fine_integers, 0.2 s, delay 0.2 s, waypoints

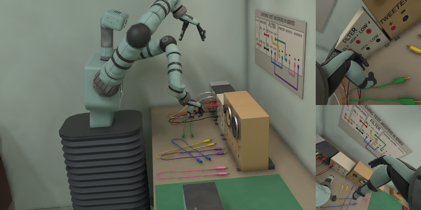R 456 -141 1305, -6 10 -99, 100 -7 -6, 81, tips 13 -10 103, 18 89 104, 3 90 105. L 466 -45 882, -2 5 -100, -95 -32 0, 11, tips 14 -23 90, 14 -56 91, 5 -36 62. Base. Camera 293 -1737 1562, -1 94 -33, 100 -2 -9
45636,-14141,130517,-22132,-20647,-471,8060,1260,-1035,10330,1783,8898,10428,339,8962,10529,46576,-4522,88189,-25291,18106,649,1081,1409,-2280,9024,1435,-5620,9132,549,-3621,6246,0,0,0

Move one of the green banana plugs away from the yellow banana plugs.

45631,-14074,130525,-22161,-20776,-347,8060,1258,-1031,10331,1784,8896,10429,337,8961,10529,44676,-6164,85608,-22158,20559,1848,1094,1289,-2326,8967,1422,-5568,9112,549,-3645,6206,28,82,0
